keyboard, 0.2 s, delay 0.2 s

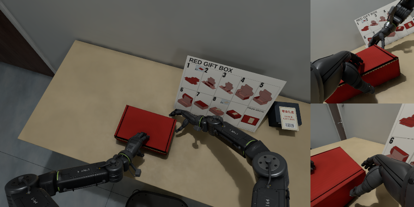R 92 967 312, -71 67 -23, -31 0 95, 72, tips 13 -3 105, 18 81 106, 3 82 105, -11 82 103, -23 82 89. L -47 946 196, 41 90 17, -23 28 -93, 72, tips 12 3 105, 18 -81 106, 3 -82 105, -10 -81 102, -23 -82 89. Base. Camera 1027, 0 92 39, 100 0 0

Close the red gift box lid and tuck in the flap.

L> f3 ring -1 -1 0
